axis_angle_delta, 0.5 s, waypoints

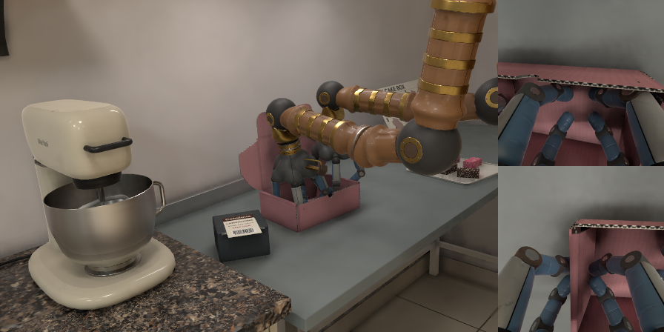R 560 -15 899, 0 -5 -100, 77 64 -3, 25, tips 0 -24 173, 23 7 171, 8 21 171, -20 -5 171. L 559 137 885, -3 -20 -98, -63 76 -14, 40, tips 0 30 179, 30 0 179, 0 -30 179, -30 0 179. Base. Camera -217 995 1351, 73 -63 -27, -67 -74 -8

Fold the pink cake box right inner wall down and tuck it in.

right position: 0.0 0.4 -0.2; rotation: 0.93 0.20 -0.31 1.0; gripper: 3.6; thumb: 0.0 -1.0 0.4; index: 1.0 -0.4 0.5; middle: -0.4 1.0 0.5; ring: -1.2 0.4 0.5
left position: 0.0 0.1 -0.6; rotation: -0.93 -0.05 0.36 0.6; gripper: 4.8; thumb: 0.0 0.8 0.3; index: 0.0 0.0 0.0; middle: 0.0 0.0 0.0; ring: -0.6 0.2 0.2
base: 0.0 0.0 0.0
